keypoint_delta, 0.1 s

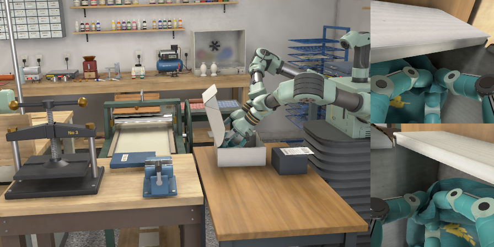R 161 555 1712, -63 77 -10, 74 56 -39, 7, tips 0 -13 145, 10 4 144, -10 6 144. L 155 556 1605, -63 76 14, -61 -38 -69, 5, tips 0 12 145, 8 -4 143, -9 -5 144. Base. Camera 622, -1 27 96, 100 3 0

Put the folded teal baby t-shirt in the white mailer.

R500502500512510496501501502t500509496i490496495m511493494 L500502500507507503502503497t500493496i492504495m510505494 B500500500
